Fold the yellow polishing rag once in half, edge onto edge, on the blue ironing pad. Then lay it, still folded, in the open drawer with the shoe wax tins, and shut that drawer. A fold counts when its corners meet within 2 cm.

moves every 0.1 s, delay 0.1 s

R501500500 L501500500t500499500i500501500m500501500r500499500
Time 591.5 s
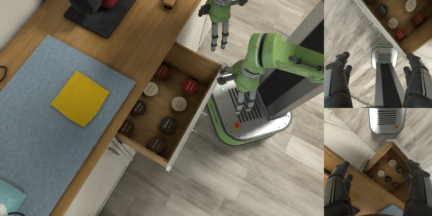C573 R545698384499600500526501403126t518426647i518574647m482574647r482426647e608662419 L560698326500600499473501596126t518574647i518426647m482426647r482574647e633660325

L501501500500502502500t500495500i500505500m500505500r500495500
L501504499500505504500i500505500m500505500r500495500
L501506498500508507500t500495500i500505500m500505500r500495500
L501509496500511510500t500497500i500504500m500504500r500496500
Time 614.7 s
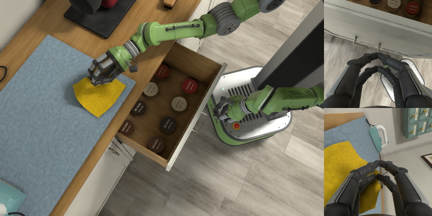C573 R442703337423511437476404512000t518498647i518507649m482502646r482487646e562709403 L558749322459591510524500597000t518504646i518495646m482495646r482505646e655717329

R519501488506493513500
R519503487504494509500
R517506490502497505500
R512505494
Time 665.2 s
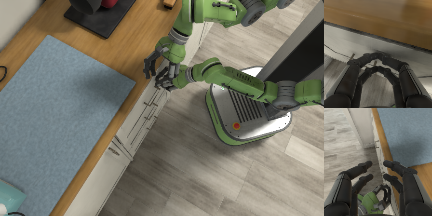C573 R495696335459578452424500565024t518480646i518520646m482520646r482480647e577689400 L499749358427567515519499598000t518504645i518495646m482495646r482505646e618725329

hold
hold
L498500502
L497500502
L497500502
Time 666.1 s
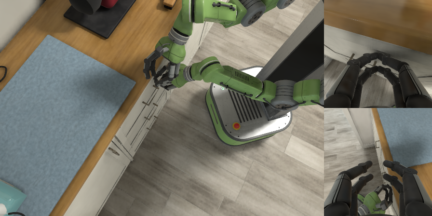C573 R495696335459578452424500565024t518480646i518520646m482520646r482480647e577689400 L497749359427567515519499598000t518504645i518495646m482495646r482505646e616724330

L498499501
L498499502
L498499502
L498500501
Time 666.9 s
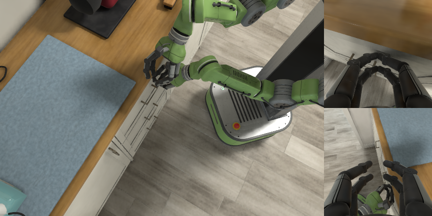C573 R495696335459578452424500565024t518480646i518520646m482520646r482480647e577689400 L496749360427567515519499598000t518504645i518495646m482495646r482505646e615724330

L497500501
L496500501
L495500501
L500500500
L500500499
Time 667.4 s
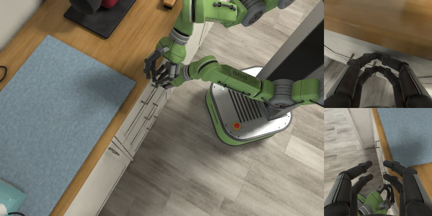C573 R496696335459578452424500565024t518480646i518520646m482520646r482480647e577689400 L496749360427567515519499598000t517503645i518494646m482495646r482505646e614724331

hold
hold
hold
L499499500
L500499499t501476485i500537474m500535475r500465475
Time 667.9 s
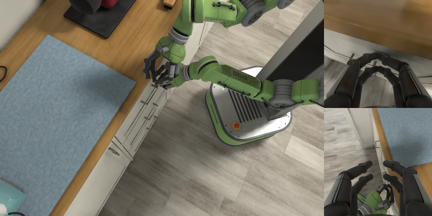C573 R495696335459578452424500565024t518480646i518520646m482520646r482480647e577689400 L496749360427567515519499598000t518503645i518494646m482495646r482505646e615724330

L507498495t501488492i500523485m500522486r500478486
L516497490t500509500i500497498m500496498r500504498
L526497486t500522501i500479500m500478501r500522501
L532497483t500520501i500477501m500478501r500522501
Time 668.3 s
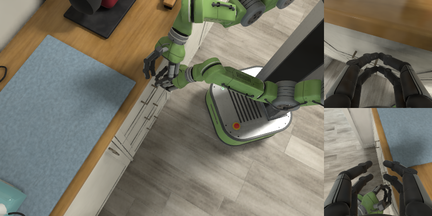C573 R495697335459578452424500565024t518480646i518520646m482520646r482480647e577689400 L500748357427567515519499598000t518509645i518494644m482493645r482507645e618725329

L534497482t500515501i500481502
L532497483
L525498487m500497500r500503500
L517498490
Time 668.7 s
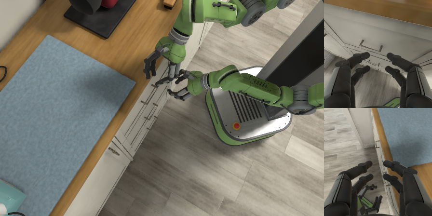C573 R496696335459578452424500565024t518480646i518520646m482520646r482480647e577689400 L514747349427566515519499598038t518527646i518473646m482473646r482527646e632726326

L509499495
hold
hold
hold
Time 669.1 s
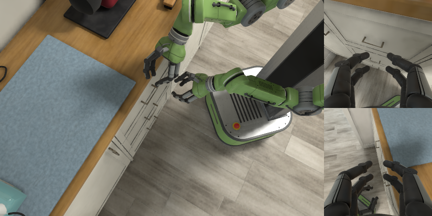C573 R495696335459578452424500565024t518480646i518520646m482520646r482480647e577689400 L517747347427567515519499598039t518528646i518472647m482472646r482528646e637726325

hold
hold
hold
hold
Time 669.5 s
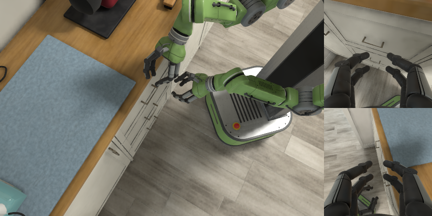C573 R495696335459578452424500565024t518480646i518520646m482520646r482480647e577689400 L517747347427567515519499598039t518528646i518472647m482472646r482528646e636726325

hold
hold
hold
hold
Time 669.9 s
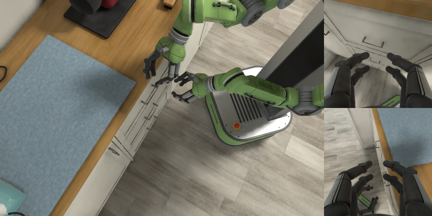C573 R495696335459578452424500565024t518480646i518520646m482520646r482480647e577689400 L517747347427567515519499598039t518528646i518472647m482472646r482528646e636726325

done
